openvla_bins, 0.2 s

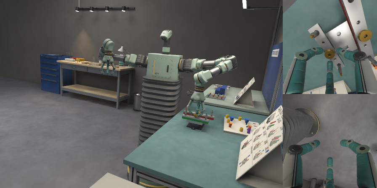R -286 -177 1751, -7 97 23, -94 -15 32, 63, tips 0 -39 147, 34 20 147, -34 20 147. L 363 128 1374, -8 97 22, 46 -16 87, 41, tips 0 29 147, 25 -15 147, -25 -14 146. Base. Camera 513, 7 -97 -23

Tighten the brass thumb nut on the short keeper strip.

128 128 128 128 128 128 112 128 128 128 128 128 128 128 128 128 128 131 129 129 112 124 75 128 128 128 128 128 128 128 128 128 128 128 128
